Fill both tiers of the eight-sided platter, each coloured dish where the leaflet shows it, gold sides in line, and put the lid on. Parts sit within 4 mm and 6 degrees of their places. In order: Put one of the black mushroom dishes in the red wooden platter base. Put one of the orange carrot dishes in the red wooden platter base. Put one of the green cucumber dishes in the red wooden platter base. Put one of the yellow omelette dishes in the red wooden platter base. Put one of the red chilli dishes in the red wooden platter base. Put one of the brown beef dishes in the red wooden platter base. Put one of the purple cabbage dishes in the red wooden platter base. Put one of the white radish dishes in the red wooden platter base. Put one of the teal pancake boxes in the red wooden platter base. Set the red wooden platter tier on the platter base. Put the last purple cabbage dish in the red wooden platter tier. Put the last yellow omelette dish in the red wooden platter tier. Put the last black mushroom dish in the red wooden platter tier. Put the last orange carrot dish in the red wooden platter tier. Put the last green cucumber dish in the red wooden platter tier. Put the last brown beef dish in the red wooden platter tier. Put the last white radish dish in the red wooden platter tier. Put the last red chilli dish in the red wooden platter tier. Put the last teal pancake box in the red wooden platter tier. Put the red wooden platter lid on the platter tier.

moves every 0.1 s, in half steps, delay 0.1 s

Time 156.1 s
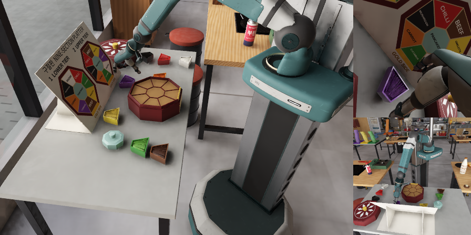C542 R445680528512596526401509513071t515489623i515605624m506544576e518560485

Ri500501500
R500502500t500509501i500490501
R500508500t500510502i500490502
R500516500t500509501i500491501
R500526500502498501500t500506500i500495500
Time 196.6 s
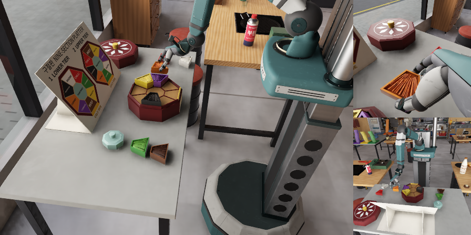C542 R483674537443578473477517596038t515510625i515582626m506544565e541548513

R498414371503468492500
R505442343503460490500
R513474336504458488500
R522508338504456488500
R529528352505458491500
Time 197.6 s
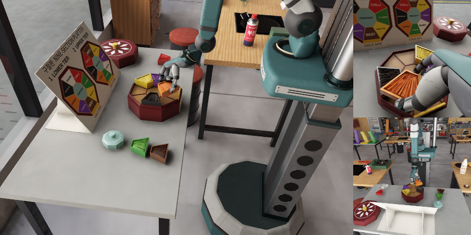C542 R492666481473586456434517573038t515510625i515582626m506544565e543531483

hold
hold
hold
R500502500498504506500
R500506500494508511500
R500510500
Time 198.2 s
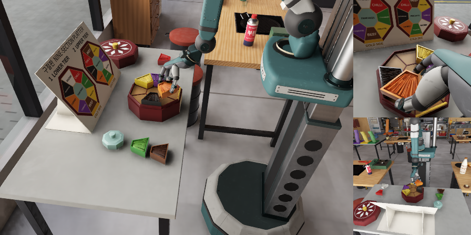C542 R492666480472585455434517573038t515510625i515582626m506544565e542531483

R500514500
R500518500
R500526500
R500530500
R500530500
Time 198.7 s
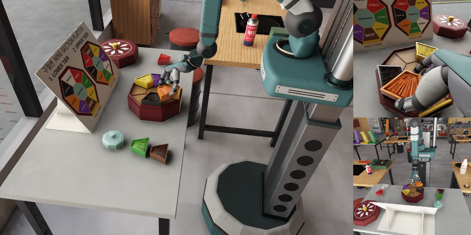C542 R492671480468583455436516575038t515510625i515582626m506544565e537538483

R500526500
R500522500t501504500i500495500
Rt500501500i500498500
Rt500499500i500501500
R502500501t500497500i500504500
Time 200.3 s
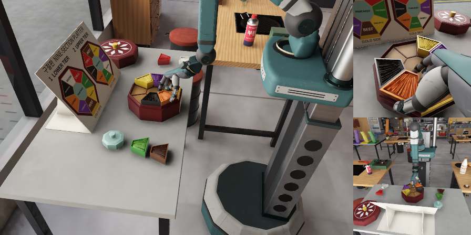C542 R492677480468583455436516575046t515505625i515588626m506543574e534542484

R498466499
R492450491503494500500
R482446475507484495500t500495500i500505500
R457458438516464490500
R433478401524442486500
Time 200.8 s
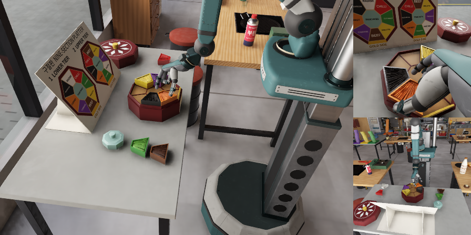C542 R488666475477587456427515567051t515502625i515592626m506543574e542532479

R423512369531426484500
R425542351532420485500
R436560339531418487500
R448564338530422488500
R466556366523436493500
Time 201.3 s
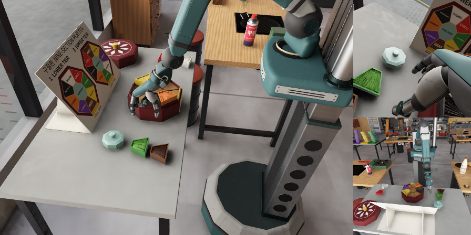C542 R471676439513597480402515509053t515500625i515593626m506543574e534544459

R482544401517454495500
R494524447507476498500
hold
R501502496
hold
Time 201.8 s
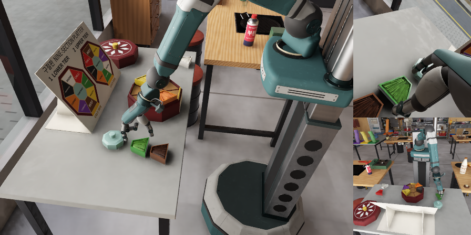C542 R469682426519598491402518489053t515500625i515593626m506543574e531551451

hold
hold
R500518500
R500536500
R500544500
R500540503
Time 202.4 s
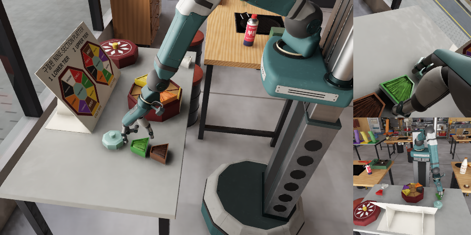C542 R469687426519598491402518489053t515500625i515593626m506543574e529556451

R500532503
R499522502
R500512500
hold
hold
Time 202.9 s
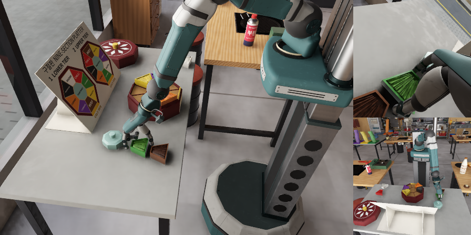C542 R469693426519598491402518490053t515500625i515593626m506543574e527560450

Rt500504500i500496500
Rt500510500i500490500
Ri500490500
Rt500509500i500490500
Rt500503500i500497500
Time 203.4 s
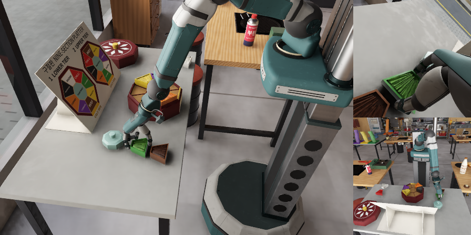C542 R469693426518598490402517490040t515509625i515584626m506543574e527560450

Rt500500499
Rt500504500i501495500m500500497
hold
Rt500506500i501494499m500500497
Rt500507500i500494500m500500497
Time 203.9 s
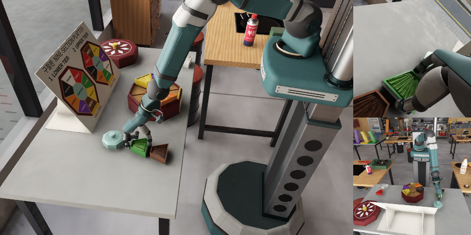C542 R469693426518598490402517490040t515509625i515583626m506544571e527560450

Rm500500497
Rt501507500i500493500m500500497
Rm500500497
R498500499500498500500
R491500493509484502500m500500497
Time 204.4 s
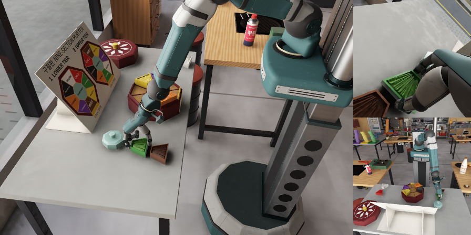C542 R469693426518598491402517489039t515509625i515582626m506544567e527560450

R482500483516466502500
R477500477522452505500
R479500475524444509500
R488502480526440513500
R497502488524442514500
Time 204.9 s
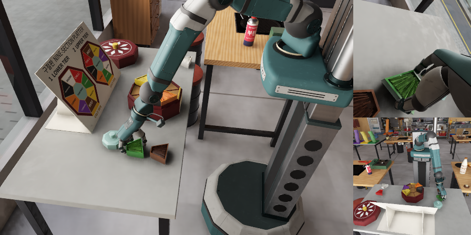C542 R464693422512598513411517457039t515509625i515582626m506544564e527563448

R503502492522448515500
R505500497519456515500
R504486498511474509500
R501468498
R501446506
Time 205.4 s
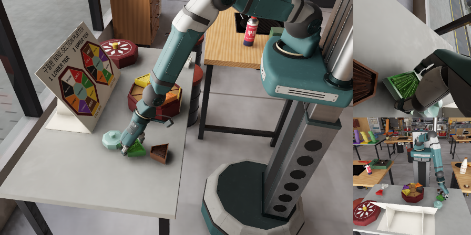C542 R464692421494595530431517430039t516509625i515582626m506544564e528562445

R503428518500504500500
R509416553498514499500
R515414594497522498500
R527418629497530498500
R538424648497536498500
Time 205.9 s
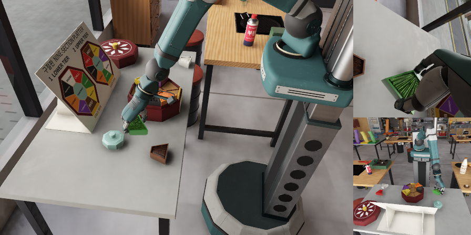C542 R467672435497596529423517438039t516509625i515582626m506544564e534545452

R550444652495538496500
R557468650495540496500
R566490645497540498500
R574502638496538499500
R580510625496538499500
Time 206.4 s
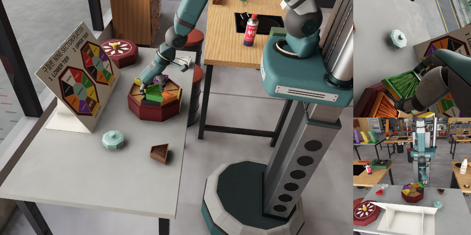C542 R482662471508597524407515467039t516509625i515582626m506544564e544529471

R576516609497534498500
R559516580498526499500
R537514553498516499500
R519510528500508500500t499506499m500501500
R507504513
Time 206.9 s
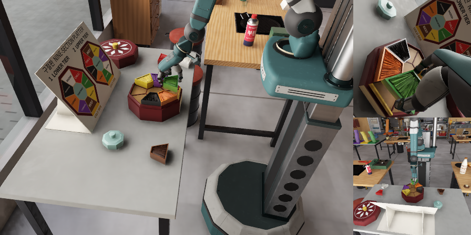C542 R497666491513597519402515488039t516509625i515582626m506544564e547527483

hold
hold
hold
hold
R501502498496508499500
R502506497491516498500
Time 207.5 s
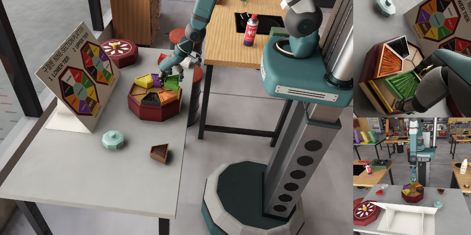C542 R497666492513597519402515489039t515509624i515582626m506544564e547527484

R501508498494512498500
R500512500
R500520500500502500500
R500526500
R500530500500500500500
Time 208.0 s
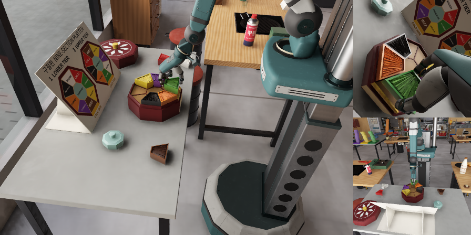C542 R497669491515598514401516496039t515509624i515582626m506544564e545529484

R500530500
R500526500t501506500
R501522498t501505500i501495499
R500512500t500502500i500498500
Rt500499500i500501500
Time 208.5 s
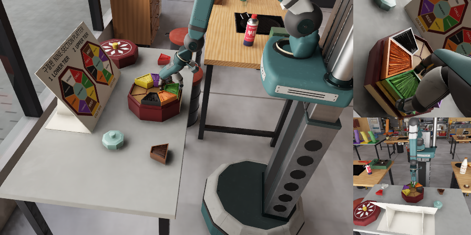C542 R497676491515598514401516496039t515509624i515582626m506544564e540535485

Rt500497500i500504501
Rt500495500i500505500
Rt500495500i500506500m500499504
Rt500497500m500499507
Rm500499507
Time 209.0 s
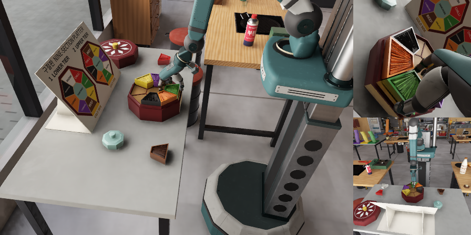C542 R497677491515598514401516496047t515504624i515588626m506544567e539535485

Rm500500505
Rt500501500m500500503
hold
Rm500500501
Rm500500501
R500498500
R500484500
R501468498
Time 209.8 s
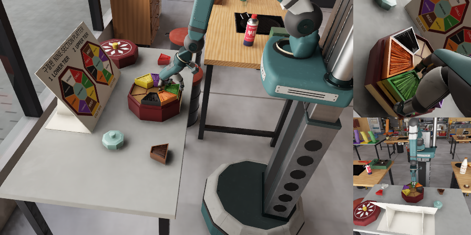C542 R497677491515598514401516496048t515504624i515590626m506543574e539535485

R496452492
R487446477497500500500t500495500i500505499
R473456440493498499500
R462474403490496500500i500504500
R457490371486494499500
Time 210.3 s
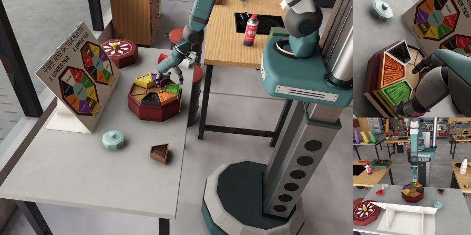C542 R495666485515598511401515495053t515501624i515593625m506543574e546527481

R460504351483494499500
R469526337483494499500
R482548330484494498500
R495562327483494496500
R506564336485496496500
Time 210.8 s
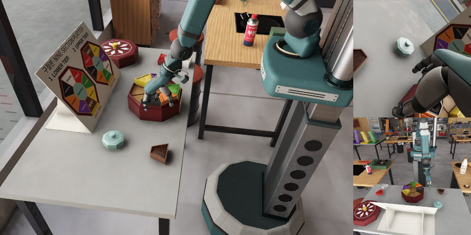C542 R486670448516599499402516487055t515499624i515595626m506543574e541533462

R511556371487496497500
R513542413491498498500
R509524456
R504508483
hold
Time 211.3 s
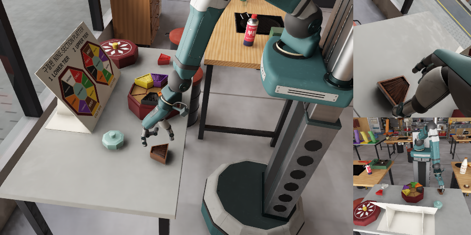C542 R487682420519598491403518483055t515499624i515595626m506543574e537545446

R502500497
hold
hold
R502518501
R500538503
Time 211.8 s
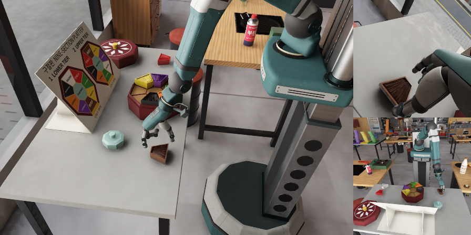C542 R488682419519598490403517483055t515499624i515595626m506543574e537545446

R499546502
R497542500
R500532500
R500522500
hold
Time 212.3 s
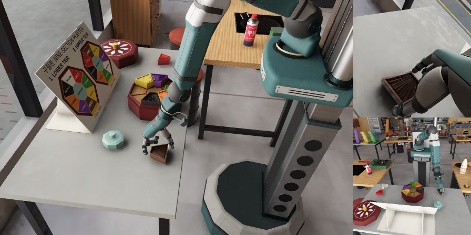C542 R488692419519598490403518483055t515499624i515595626m506543574e532554444

hold
R502500501
Rt500513500i500489500
hold
Rt500513500i500490500
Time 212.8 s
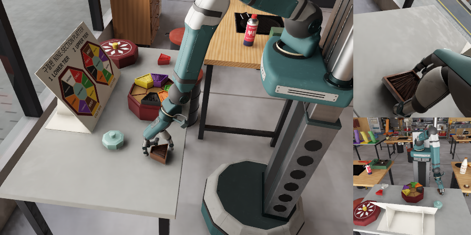C542 R488693419519598490403517483046t515505624i515589626m506543574e532554444

Rt501500500i500501500
Rt501502500i501498500m500500499
Rt501504500i501495500m500500497
Rt500505500
Rt499507500i500493500m500500497
Rt500507500m500500497
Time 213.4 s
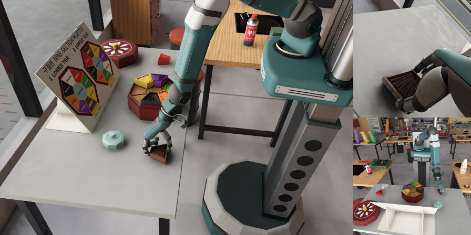C542 R488693419519598490403517483040t515510624i515585626m506543572e532554444

Rm500500497
Rm500500497
R498500499504490501500m500500497
R500500497513474503500
R499500494521456506500m500501498
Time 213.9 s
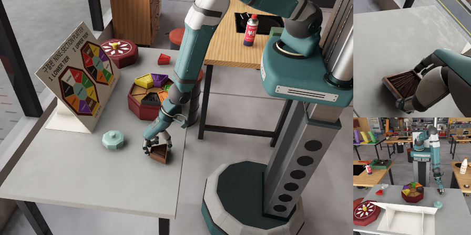C542 R488693419519598492403517481039t515510624i515585626m506543567e532554444

R501500493524446509500
R502502494526440513500
R505502494526438516500
R505502494522442517500
R505502494519450518500
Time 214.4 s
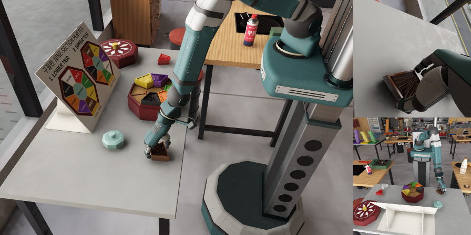C542 R487693419506598520421517441040t515510624i515585626m506544565e533554442

R504492498513466513500
R500474503505488504500
R493450509498510496500
R483426518494526488500
R477412525489540481500
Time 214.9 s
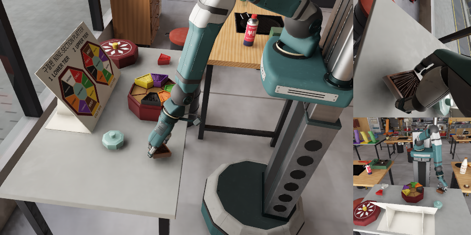C542 R487688419493596528434517427039t515511624i515585626m506544565e536550442

R471406536487554477500
R468412546484566475500
R465422554482578471500
R464446561484586469500
R463472565484592469500
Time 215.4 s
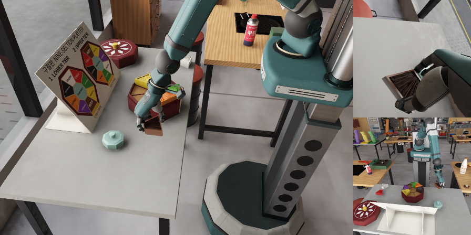C542 R481666428524596511410527465039t515511624i515585626m506544565e541536453

R464492568487594469500
R467498571488594470500
R470500573491594473500
R475502573494594475500
R478502572497594475500
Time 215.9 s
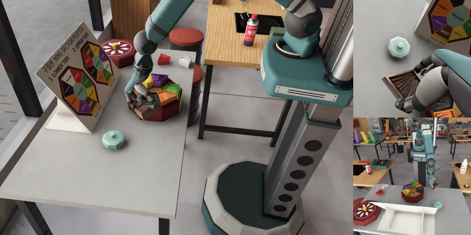C542 R473662444541586469422551537039t515511624i515585626m506544565e536539463

R481502569500594474500
R484502569503594474500
R486500568504592475500
R488498567509590476500
R489498565513590474500
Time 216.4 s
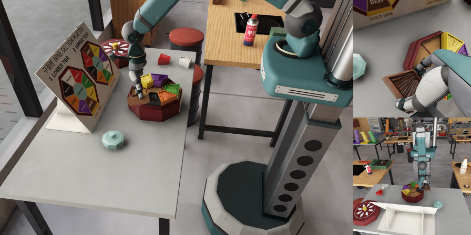C542 R468662461520579441489561578039t515511624i515585626m506544565e531545472

R490498564516590474500
R494500562518588474500
R495500560521584473500
R495498557523578475500
R495498555524572476500
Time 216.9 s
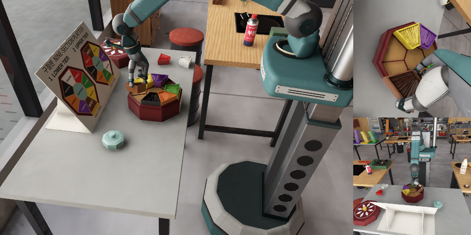C542 R464662479493586449563544564039t515511624i515585626m506544565e526554480

R497498549523564477500
R497502539521552481500
R498510532517540485500
R498516522513528490500
R500518513508518493500
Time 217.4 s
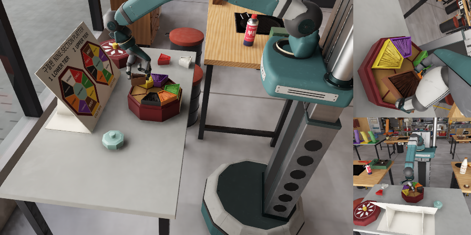C542 R463663492488595472594520526039t515511624i515585626m506544565e522566485

R499512507504508495500
R500506503
hold
R500500500502500501500
hold
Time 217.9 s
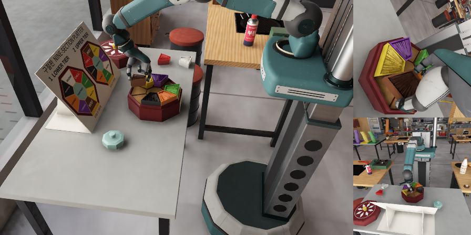C542 R463666494489597477597515519039t515511624i515585626m506544565e521571486

hold
R499500502508514503500
R499504502516526505500
R499506502512520504500
R500510500
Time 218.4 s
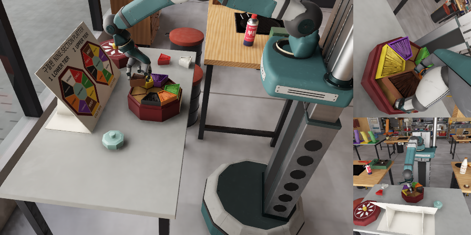C542 R463667495484598485598517509039t515511624i515585626m506544565e521569486

R500518500
R500526500500500500500
R500530500
R500528500t499506500i501493500m500500499
R500526500
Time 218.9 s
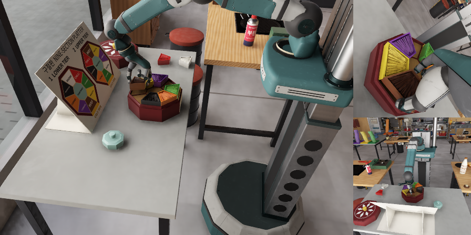C542 R463672495484598486598517508039t515511624i515585626m506544565e521573486

R502522501t500505500i501495500
Rt501502500i500498500
R500504500t501499500i499501500m500500501
R500502500t501497500i500504500
Rt501496500i500505500
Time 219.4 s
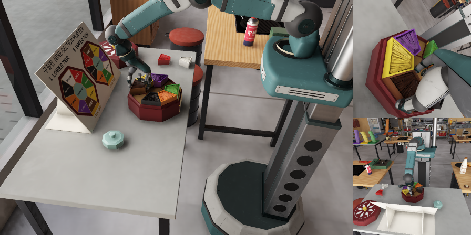C542 R463676495484598486598517508040t514510625i515585626m506544565e520576486

hold
Rt500496500i500501500m500499503
Rm500499505
Rm500500506
Rm500500505
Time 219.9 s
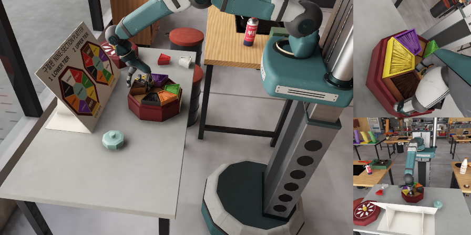C542 R463676495484598486598517508047t515505625i515589626m506543568e520576486

Ri500501500m500500504
hold
hold
R500486500
R504472495500498500500
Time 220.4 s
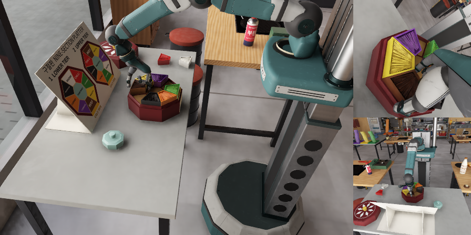C542 R463676495484598486598517508047t515504625i515590626m506543574e520576486

R518458474497490498500
R537454447494480495500t500497500i500502500
R562458419491470493500
R584470401487462490500i500502500
R598484396487456487500
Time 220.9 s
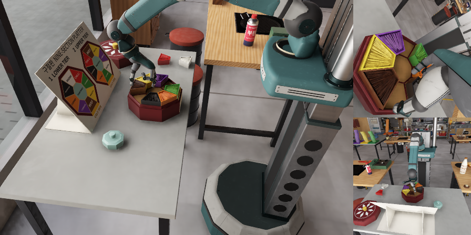C542 R470667485489597480597515520050t515502625i515591626m506543574e523562480

R602494405486456486500
R606500415484456485500
R603500429486458486500
R582500448489468488500
R555500470492478491500
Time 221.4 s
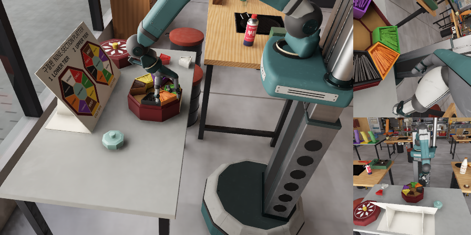C542 R497665460509594468583510554051t515502625i515592626m506543574e531546465

R527502488
R508500499498496496500
hold
R499500502
B500500498
